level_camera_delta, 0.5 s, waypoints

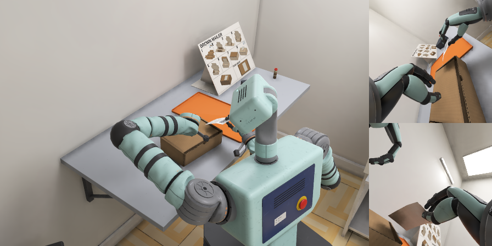R 193 950 1329, -53 32 78, -10 -94 32, 6, tips 13 30 104, 18 48 104, 4 49 104. L 40 937 1242, -10 93 34, -30 30 -90, 22, tips 13 -21 104, 18 -55 106, 4 -57 105. Base. Camera 1098, 0 59 81, 100 0 0

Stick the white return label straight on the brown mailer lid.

R387503498491487512499t501500499i500500500m500500500 L458526559501495500483t500493500i500512500m500510500 B500500500
